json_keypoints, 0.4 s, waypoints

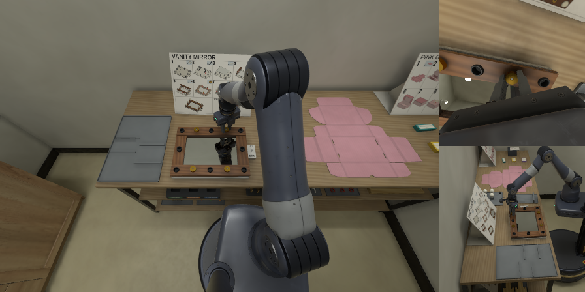R 514 235 858, 0 1 -100, 64 -77 -1, 25. Base. Camera 9 168 1515, 52 10 -85, 20 -98 0
{"arm": {"points": [514.9, 234.7, 978.2, 500.1, 252.6, 858.4, 528.9, 218.1, 858.1]}, "base": [0.0, 0.0, 0.000]}

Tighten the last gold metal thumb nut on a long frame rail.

{"arm": {"points": [516.3, 234.0, 977.4, 487.4, 244.8, 857.6, 543.7, 223.5, 857.3]}, "base": [0.1, -0.2, 0.000]}
